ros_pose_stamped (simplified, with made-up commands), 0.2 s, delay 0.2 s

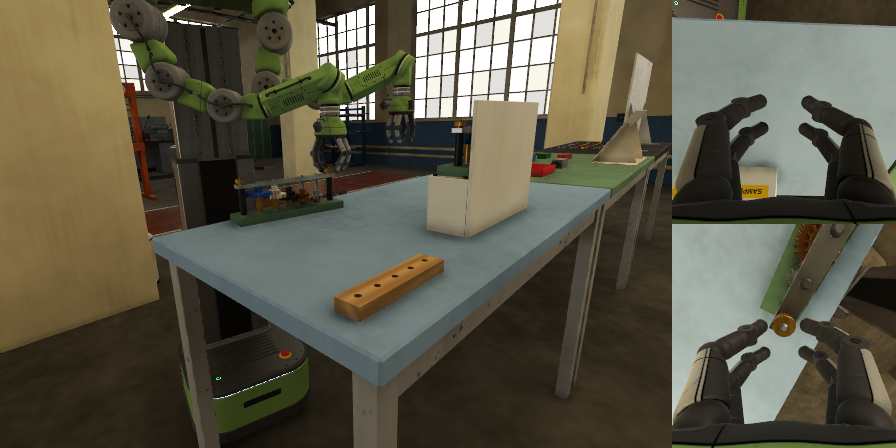R 331 254 981, 0 0 -100, -82 -57 0, 35, tips 19 -25 147, 18 26 147, -18 25 147, -18 -25 147. L 263 585 1044, 1 0 -100, -26 97 0, 38, tips 18 27 147, 18 -27 146, -18 -27 147, -18 27 147. Base. Camera 1320 -308 1118, -83 48 -27, 51 86 -3
right_pose: {position: {x: 0.3314, y: 0.2539, z: 0.9810}, orientation: {x: 0.885, y: -0.466, z: -0.001, w: 0.001}}
right_gripper: {position: 0.0353}
right_thumb: {thumb_x: 0.0185, thumb_y: -0.0255, thumb_z: 0.1467}
right_index: {index_x: 0.0184, index_y: 0.0258, index_z: 0.1467}
right_middle: {middle_x: -0.0184, middle_y: 0.0255, middle_z: 0.1468}
right_ring: {ring_x: -0.0184, ring_y: -0.0254, ring_z: 0.1465}
left_pose: {position: {x: 0.2628, y: 0.5853, z: 1.0444}, orientation: {x: -0.131, y: 0.991, z: -0.001, w: 0.003}}
left_gripper: {position: 0.0378}
left_thumb: {thumb_x: 0.0183, thumb_y: 0.0267, thumb_z: 0.1465}
left_index: {index_x: 0.0184, index_y: -0.0272, index_z: 0.1464}
left_middle: {middle_x: -0.0184, middle_y: -0.0270, middle_z: 0.1468}
left_ring: {ring_x: -0.0184, ring_y: 0.0268, ring_z: 0.1465}
base: {forward: 0.0000, left: 0.0000, turn_left: 0.000}

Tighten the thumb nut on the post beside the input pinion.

right_pose: {position: {x: 0.3311, y: 0.2533, z: 0.9790}, orientation: {x: 0.885, y: -0.466, z: -0.001, w: 0.001}}
right_gripper: {position: 0.0356}
right_thumb: {thumb_x: 0.0185, thumb_y: -0.0256, thumb_z: 0.1470}
right_index: {index_x: 0.0184, index_y: 0.0263, index_z: 0.1462}
right_middle: {middle_x: -0.0184, middle_y: 0.0253, middle_z: 0.1469}
right_ring: {ring_x: -0.0184, ring_y: -0.0255, ring_z: 0.1465}
left_pose: {position: {x: 0.2629, y: 0.5852, z: 1.0444}, orientation: {x: -0.131, y: 0.991, z: -0.001, w: 0.003}}
left_index: {index_x: 0.0184, index_y: -0.0267, index_z: 0.1463}
left_middle: {middle_x: -0.0184, middle_y: -0.0265, middle_z: 0.1467}
left_ring: {ring_x: -0.0184, ring_y: 0.0271, ring_z: 0.1465}
base: {forward: 0.0000, left: 0.0001, turn_left: 0.000}
